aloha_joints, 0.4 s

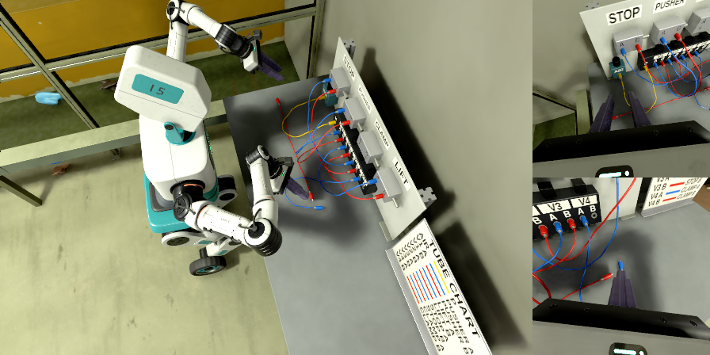R joints 126 42 -112 134 -105 97 121, 443 -241 928, 56 -37 -74, -56 -83 0, 0. L joints 149 55 -108 121 -80 77 57, 462 201 1098, 66 -10 -74, -15 -99 0, 34. Torso joints 230. Base. Camera 226 -708 2109, 8 44 -90, 97 -24 -3
[2.604, 0.965, -1.878, 2.106, -1.404, 1.343, 0.989, 0.26, 2.193, 0.729, -1.949, 2.341, -1.834, 1.686, 2.117, 0.00, 0.230, 0.000, 0.000, 0.000]

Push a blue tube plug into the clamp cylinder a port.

[2.604, 0.965, -1.878, 2.106, -1.404, 1.343, 0.989, 0.26, 2.116, 0.775, -2.023, 2.301, -1.974, 1.620, 2.057, 0.00, 0.230, 0.000, 0.000, 0.000]
